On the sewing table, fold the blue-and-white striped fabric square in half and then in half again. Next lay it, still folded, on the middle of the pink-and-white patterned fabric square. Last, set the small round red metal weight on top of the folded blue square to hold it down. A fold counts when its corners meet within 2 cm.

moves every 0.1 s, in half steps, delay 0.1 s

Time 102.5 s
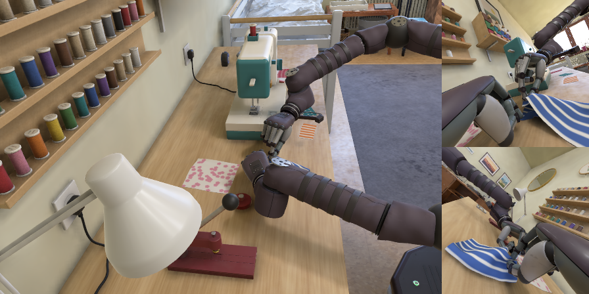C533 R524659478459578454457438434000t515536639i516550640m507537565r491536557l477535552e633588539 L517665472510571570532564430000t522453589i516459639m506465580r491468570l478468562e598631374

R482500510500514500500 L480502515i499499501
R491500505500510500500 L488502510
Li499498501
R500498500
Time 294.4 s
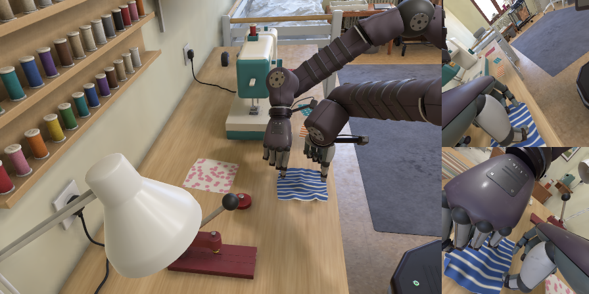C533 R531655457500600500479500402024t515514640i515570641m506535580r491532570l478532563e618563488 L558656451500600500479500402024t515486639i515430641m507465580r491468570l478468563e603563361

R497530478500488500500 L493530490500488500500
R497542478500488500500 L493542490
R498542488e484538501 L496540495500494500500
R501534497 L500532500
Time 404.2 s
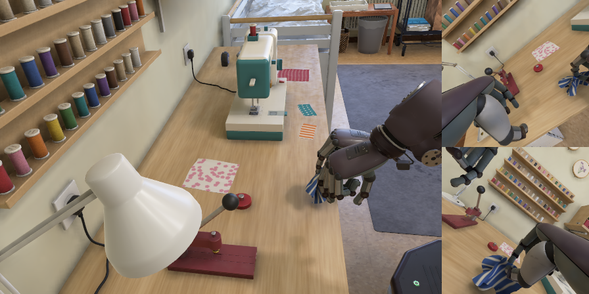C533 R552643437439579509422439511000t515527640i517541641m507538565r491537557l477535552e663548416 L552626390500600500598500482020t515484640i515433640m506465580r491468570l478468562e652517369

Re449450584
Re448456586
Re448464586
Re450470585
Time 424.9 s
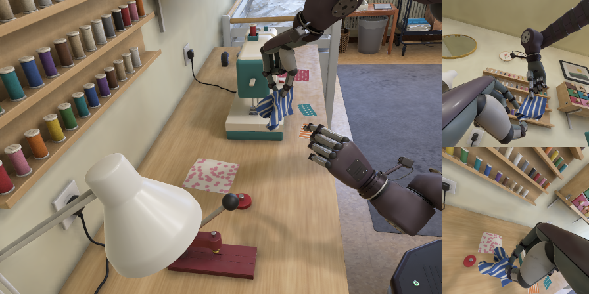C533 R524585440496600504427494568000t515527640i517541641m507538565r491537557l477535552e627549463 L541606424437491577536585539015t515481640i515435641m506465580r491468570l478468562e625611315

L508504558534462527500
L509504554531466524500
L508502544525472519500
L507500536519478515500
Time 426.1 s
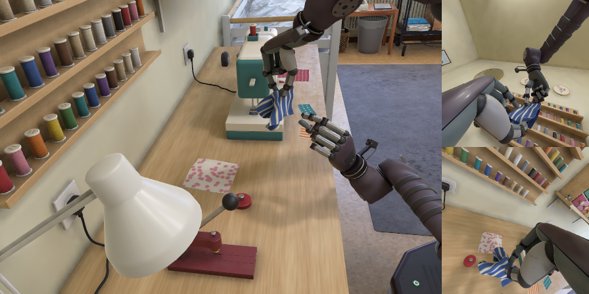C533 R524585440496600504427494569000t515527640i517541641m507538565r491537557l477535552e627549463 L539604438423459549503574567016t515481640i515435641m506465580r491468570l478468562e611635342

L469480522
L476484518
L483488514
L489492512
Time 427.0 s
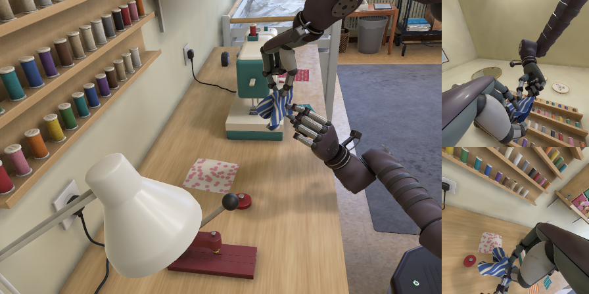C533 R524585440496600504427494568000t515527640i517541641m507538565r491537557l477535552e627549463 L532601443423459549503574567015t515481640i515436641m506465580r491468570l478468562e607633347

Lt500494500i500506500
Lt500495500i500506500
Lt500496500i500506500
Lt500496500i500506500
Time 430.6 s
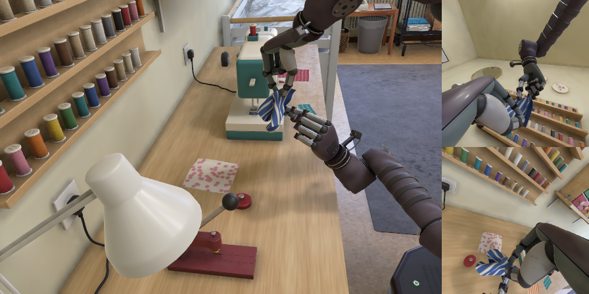C533 R524585440496600504427494569000t515527640i517541641m507538565r491537557l477535552e627549463 L532601443423459549503574567000t515467641i515453642m507463566r491464558l477465552e607633347

hold
hold
hold
hold
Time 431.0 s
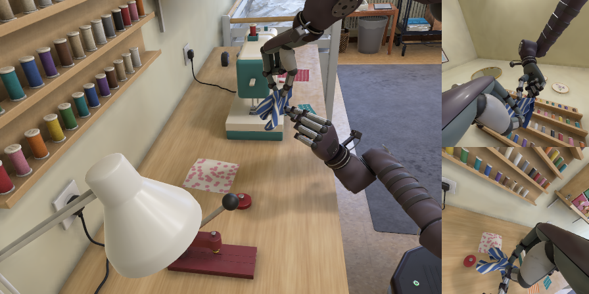C533 R524585440496600504427494569000t515527640i517541641m507538565r491537557l477535552e627549463 L532601443423460549503574567000t515467641i515454642m507463566r491464558l477465552e607633347

hold
hold
hold
hold
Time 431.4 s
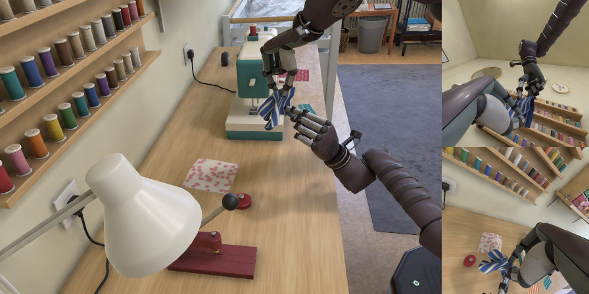C533 R524585440496600504427494569000t515527640i517541641m507538565r491537557l477535552e627549463 L532601443423460549503574567000t515467641i515454642m507463565r491464558l477465552e607633347

hold
hold
hold
hold
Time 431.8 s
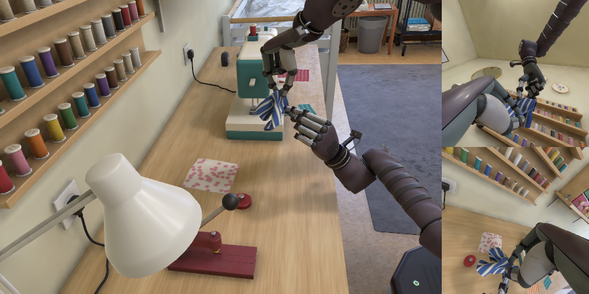C533 R524585440496600504427494569000t515527640i517541641m507538565r491537557l477535552e627549463 L532601443423460549503574567000t515466641i515453642m507463565r491464558l477465552e607633347

hold
hold
hold
hold
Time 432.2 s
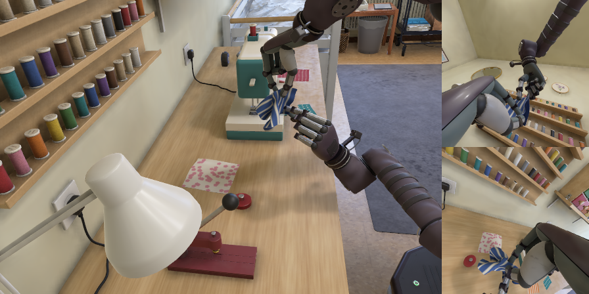C533 R524585440496600504427494569000t515527640i517541641m507538565r491537557l477535552e627549463 L532601443423460549503574567000t515467641i515453642m507463565r491464558l477465552e607633347

hold
hold
hold
hold
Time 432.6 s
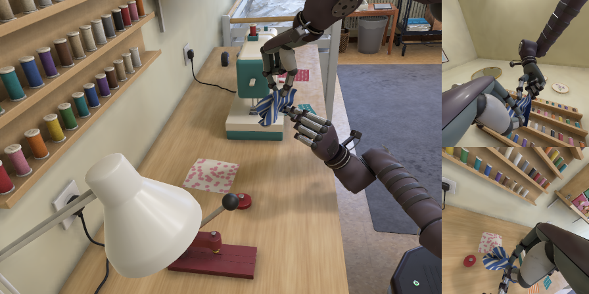C533 R524585440496600504427494569000t515527640i517541641m507538565r491537557l477535552e627549463 L532601443423460549503574567000t515467641i515453642m507463565r491464558l477465552e607633347

hold
hold
hold
hold
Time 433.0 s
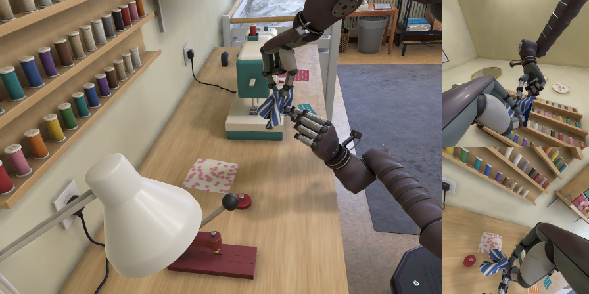C533 R524585440496600504427494568000t515527640i517541641m507538565r491537557l477535552e627549463 L532601442423460549503574567000t515465640i515452642m507463565r491464558l477465552e607633347

hold
hold
hold
hold
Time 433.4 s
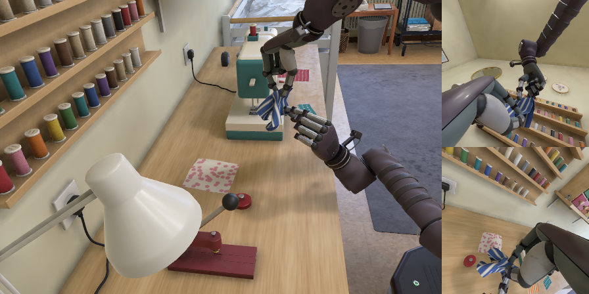C533 R524585440496600504427494569000t515527640i517541641m507538565r491537557l477535552e627549463 L532601443423460549503574567000t515465640i515453642m507463565r491464558l477465552e607633347

hold
hold
hold
hold
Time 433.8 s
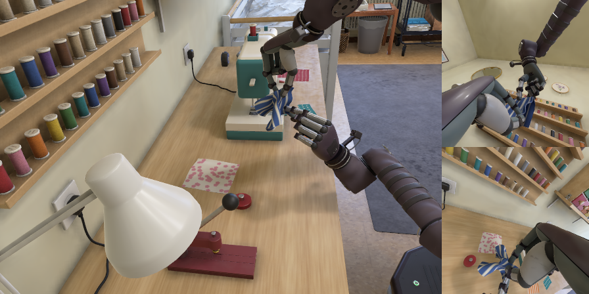C533 R524585440496600504427494568000t515527640i517541641m507538565r491537557l477535552e627549463 L532601443423460549503574567000t515466640i515453642m507463565r491464558l477465552e607633347

hold
hold
hold
hold
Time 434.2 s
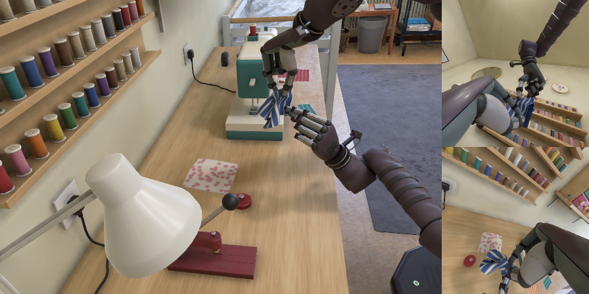C533 R524585440496600504427494569000t515527640i517541641m507538565r491537557l477535552e627549463 L532601443423460549503574567000t515466640i515453642m507463565r491464558l477465552e607633347

hold
hold
hold
hold
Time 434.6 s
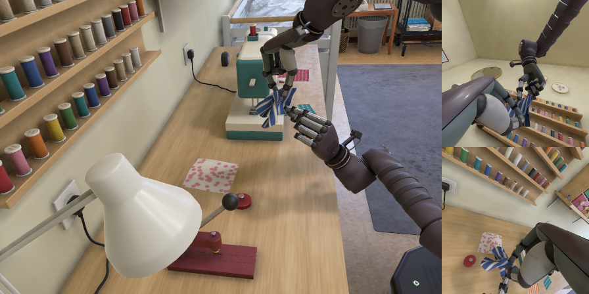C533 R524585440496600504427494569000t515527640i517541641m507538565r491537557l477535552e627549463 L532601443423460549503574567000t514466640i515453642m507463565r491464558l477465552e607633347

hold
hold
Rt501510498
hold
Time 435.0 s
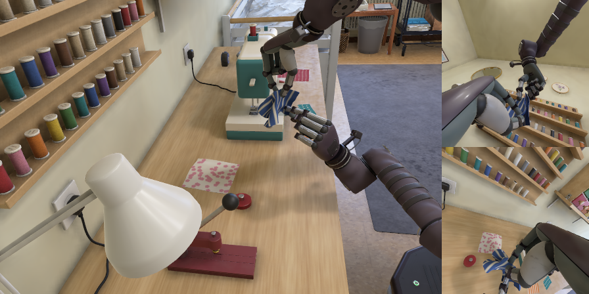C533 R524585440496600504427494569000t515527640i517541641m507538565r491537557l477535552e627549463 L532601443423460549503574567000t514466641i515453642m507463565r491464558l477465552e607633347

hold
hold
hold
hold
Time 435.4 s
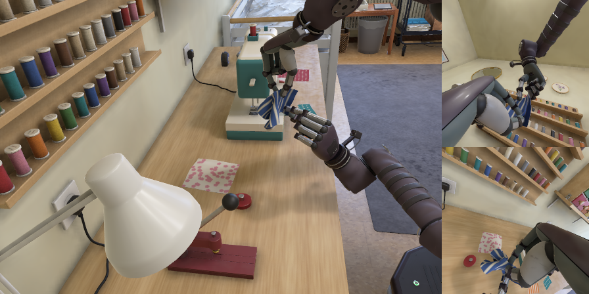C533 R524585440496600504427494569000t515527640i517541641m507538565r491537557l477535552e627549463 L532601443423460549503574567000t514466641i515453642m507463565r491464558l477465552e607633347

hold
hold
hold
R494502506
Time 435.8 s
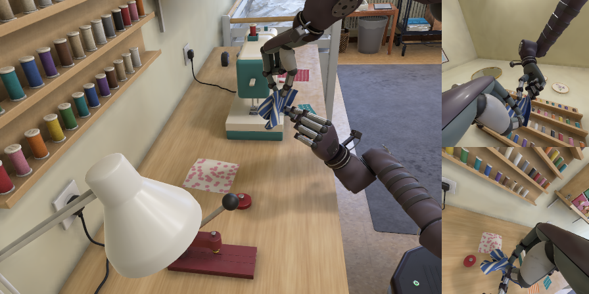C533 R524585440496600504427494569000t515527640i517541641m507538565r491537557l477535552e627549463 L532601443423460549503574567000t514466641i515453642m507463565r491464558l477465552e607633347

R485506511
R474516517
R470524518
R469534521
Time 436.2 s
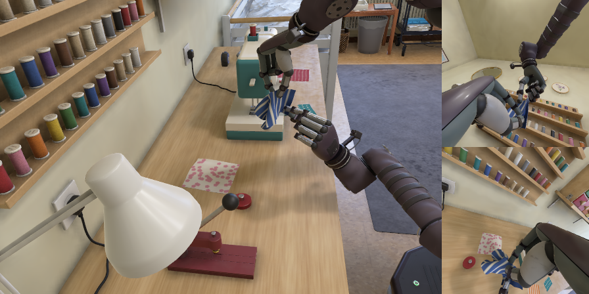C533 R521587442496600504427495568000t515527640i517541641m507538565r491537557l477535552e623555461 L532601443423460549503574567000t514466641i515453642m507463565r491464558l477465552e607633347

R473538519
R480536517
R486530515
R495518510
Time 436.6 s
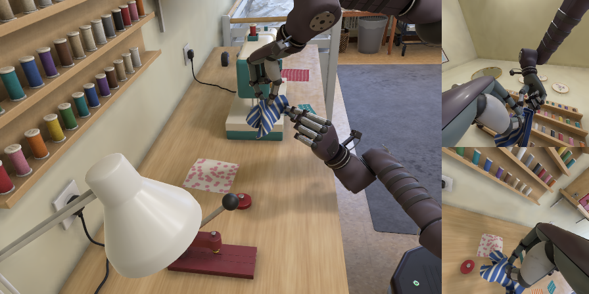C533 R516594445496600504427495569000t515527640i517541641m507538565r491537557l477535552e620561462 L532601443423460549503574567000t513466640i515453642m507463565r491464558l477465552e607633347

R499510504
hold
hold
hold
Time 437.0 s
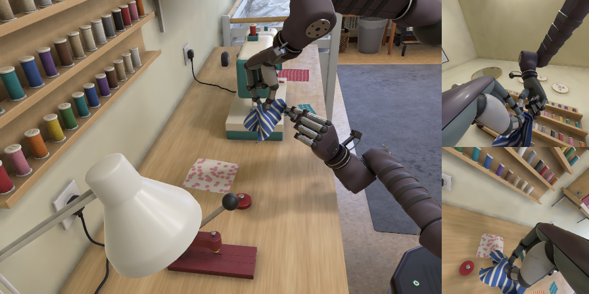C533 R515596445496600504427495569000t515527640i517541641m507538565r491537557l477535552e620561462 L532601443423460549503574567000t513466641i515453642m507463565r491464558l477465552e607633347

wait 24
Ri501491496
Rt501506499i500499498m500498503r500498503l500499502
Rt501498500i499513500m500499506r500496508l501497506
Rt501493500i499517499m500498512r500499509l501497508
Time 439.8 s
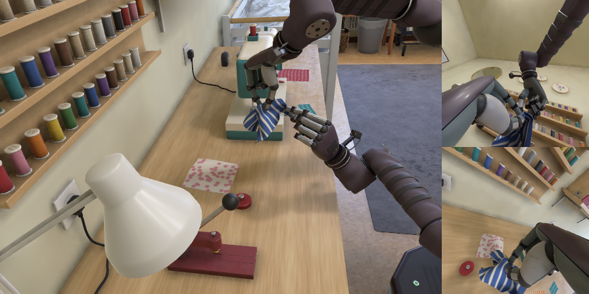C533 R515596445496600504427494569000t514528640i517543640m507537567r491535559l477535553e620561462 L532601443423460549503574567000t513466641i515453642m507463565r491464558l477465552e607633347

Rt500491500i498521500m500499506r500499508l500499506
Ri499513501m500500503r500499506l500499505
Rm500500503
Rm500499505
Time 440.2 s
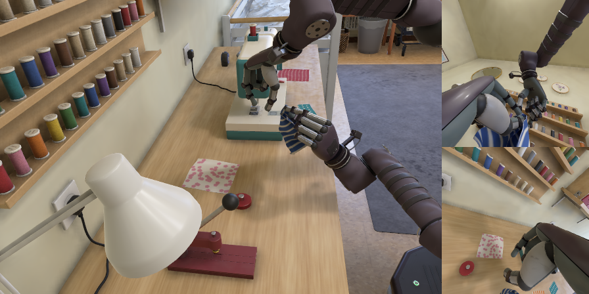C533 R515596445496600504427494569015t515520639i515564641m507536575r491533569l478532562e620561462 L532601443423460549503574567000t513466640i515453642m507463565r491464558l477465552e607633347

R503496503
R504486505
R503478510
R503472516499502498500e486536496
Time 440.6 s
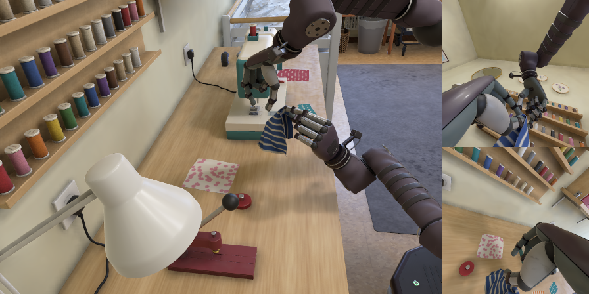C533 R515594446496600504427494568015t515519639i515565641m507535580r491532570l478531563e619562462 L532601443423460549503574567000t513466640i515453642m507463565r491464558l477465552e607633347

R504466513500500500500e484536497
R509458516497490499500e497498509
R515448520494480496500e514460529
R517446534493474492500
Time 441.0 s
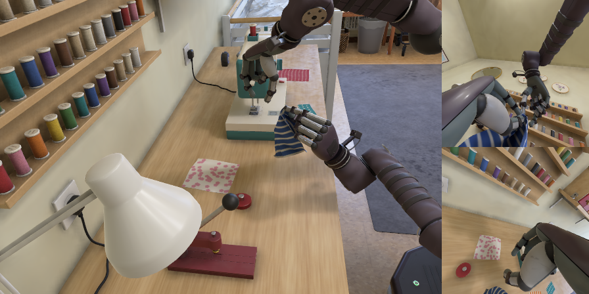C533 R515589448497600503426496567015t515519639i515565641m507535580r491532570l478531563e619563463 L532601442423460549503574567000t513466640i515453642m507463565r491464558l477465552e607633347

R519450546494472494500
R525466553496472495500
R531472557497470499500
R537476555500470500500e555420587
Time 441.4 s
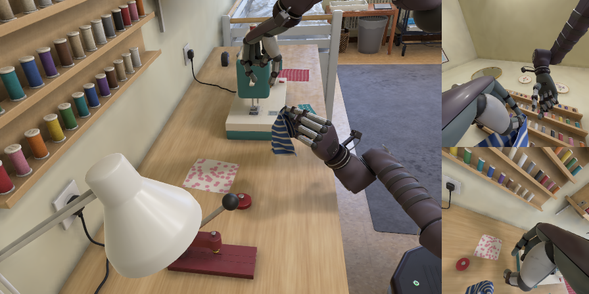C533 R518582456501600500416501554015t515519639i515565641m507535580r491532570l478531563e626548474 L532601443423460549503574567000t513466640i515453642m507463565r491464558l477465552e607633347

R542480564500464500500
R555486581498454501500
R568494594498448501500
R571502591498448501500e584458631
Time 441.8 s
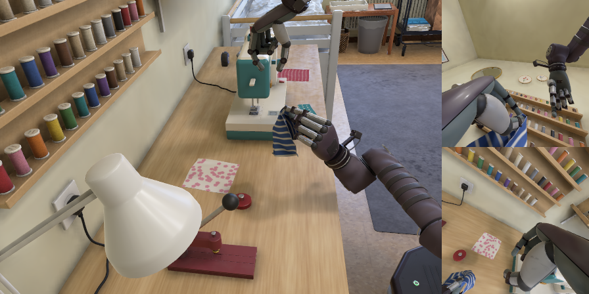C533 R525579468501600500405501532015t515519639i515565641m507535580r491532570l478531563e639535494 L532601443423460549503574567000t513466640i515453642m507463565r491464558l477465552e607633347

R558506570498458501500e560482603
R534504540500474500500e533498563
hold
hold
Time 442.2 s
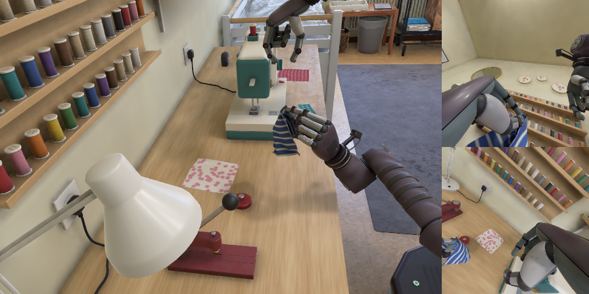C533 R534580479500600500400500510015t515519639i515565641m507535580r491532570l478531563e647532507 L532601443423460549503575567000t513466640i515453642m507463565r491464558l477465552e607633347

hold
hold
hold
hold
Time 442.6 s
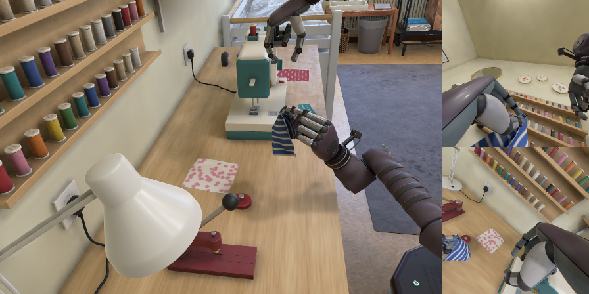C533 R534580479500600501400500509015t515519639i515565641m507535580r491532570l478531563e647533507 L532601443423460549503574567000t513466640i515453642m507463565r491464558l477465552e607633347

hold
hold
hold
hold
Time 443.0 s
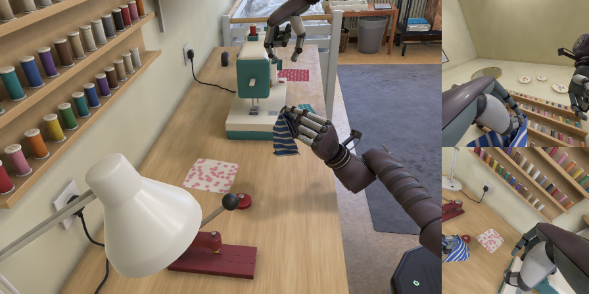C533 R534580479500600500400500509015t515519639i515565641m507535580r491532570l478531563e647533507 L532601443423460549503574567000t513466640i515453642m507463565r491464558l477465552e607633347

hold
hold
hold
hold
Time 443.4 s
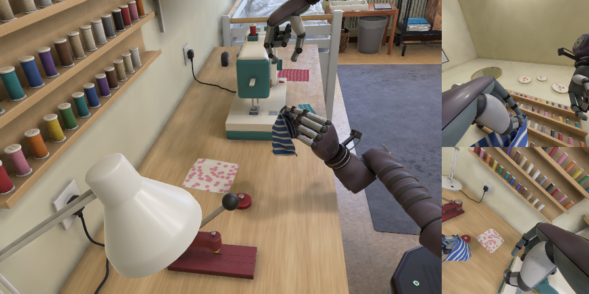C533 R534580479500600500400500509015t515519639i515565641m507535580r491532570l478531563e647533507 L532601443423460549503574567000t513466640i515453642m507463565r491464558l477465552e607633347

hold
hold
hold
hold
R509508501498496507500 L503494497492502496500
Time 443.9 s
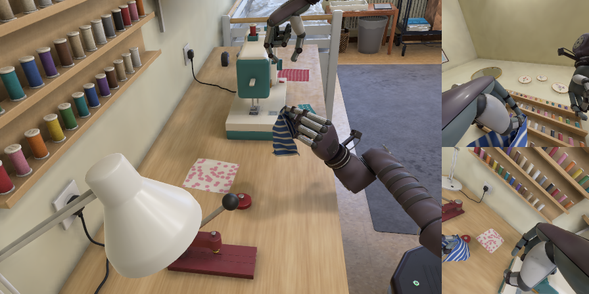C533 R534580479500600500400500509015t515519639i515565641m507535580r491532570l478531563e647533507 L532601443423460549503574567000t513466640i515453642m507463565r491464558l477465552e607633347

R518518503497492511500 L502490493482502491500
R527532504496488520500e548488545 L502486487470504484500
R532540502496484527500 L503484482460506479500
R539548502495480531500 L503480482453506477500
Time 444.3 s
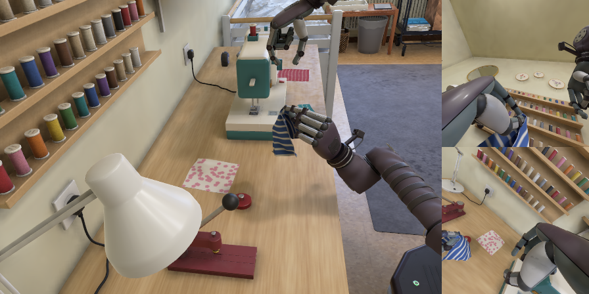C533 R536584479493600499400493505015t515519639i515565641m507535580r491532570l478531563e654530513 L532600442421470554509581558000t513466640i515453642m507463565r491464558l477465552e609626338

R542550501493480532500e565490551 L505478482450508476500
R542554501494478533500e558498551 L505478482450508474500
R541556504492478534500e551504549 L503480482449508472500
R541556504494478533500e544504540 L503478484447508473500
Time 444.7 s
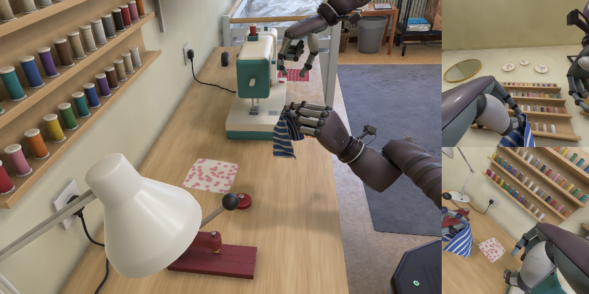C533 R542593479474596494404473493015t515519639i515565641m507535580r491532570l478531563e665529522 L532598439421499562524592531000t513466640i515454642m507463565r491464558l477465552e614604325

R541554504494478533500e537502530 L504478486448508475500
R542556499494478533500 L504478486448508475500
R542558499491478532500e517486486 L502478487449506472500
R542558499491478532500e503488482 L500476485449506472500
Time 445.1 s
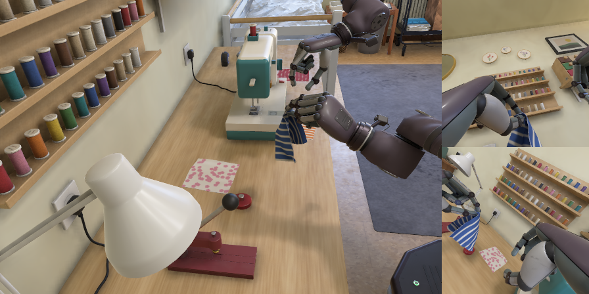C533 R548603480456589486413454482015t515519639i515565641m507535580r491532570l478531563e671527523 L532597436427530561539592501000t513465640i515454642m507463565r491464558l477465552e622575322

R540556502493478532500e491502497 L500478487449506472500
R537552505493480532500 L501480489452506475500
R533548506495482529500 L501480491455506477500
R528540503495486525500 L502482493462506481500
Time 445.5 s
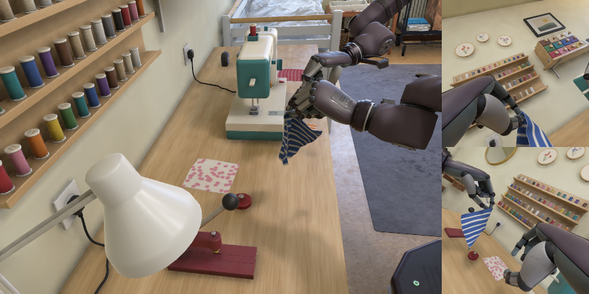C533 R554612479442578476426438474015t515519639i515565641m507535580r491532570l478531563e669529524 L532595434436558550552581473000t513465640i515454642m507463565r491464558l477465552e632546331

R521530502495488518500 L502484493472504486500
R513518500497492511500 L503490495482502491500
R506508500
hold
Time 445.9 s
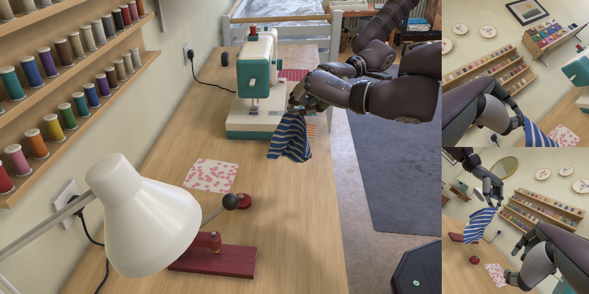C533 R556617480436571471435430470015t515519639i515565641m507535580r491532570l478531563e666532527 L533594432442570541558571460000t513464640i515454642m507463565r491464558l477465552e638535339

hold
hold
L502498499
hold
